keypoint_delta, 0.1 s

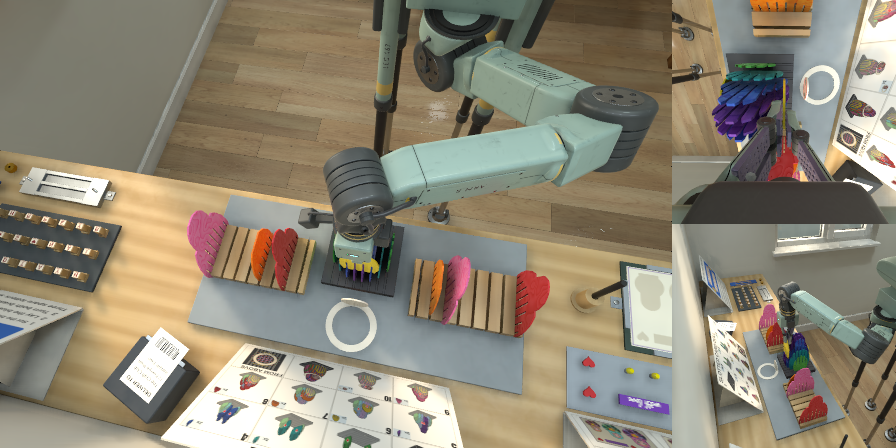R 1 645 209, 0 100 0, -20 0 -98, 3. Camera 1650, -5 92 38, 100 6 0

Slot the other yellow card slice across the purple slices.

R500506500499500496501500504
